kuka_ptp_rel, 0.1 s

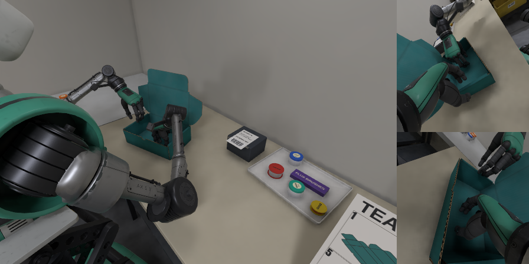R joints 40 25 -36 96 60 -77 -36, 497 -44 17, 1 0 -100, 27 96 0, 40, tips 15 19 124, 23 73 125, 6 75 125, -10 41 64, -21 39 58. L joints 47 27 -25 91 75 -94 -56, 513 121 93, 1 -4 -100, -2 100 -4, 35, tips 15 -22 124, 24 -72 125, 6 -71 125, -10 -40 66, -21 -39 59. Torso joints 221. Base. Camera -36 -558 576, 70 43 -57, 51 -86 -2

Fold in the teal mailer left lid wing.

R: GRIP(40.9)
L: PTP_REL {A1 -0.49, A2 1.03, A3 2.53, A4 -1.18, A5 1.52, A6 0.85, A7 -0.69}
L: GRIP(30.0)
L: SET_thumb({thumb_x -0.3, thumb_y -1.3, thumb_z -0.5})
L: SET_index({index_x 0.0, index_y 1.5, index_z -0.5})
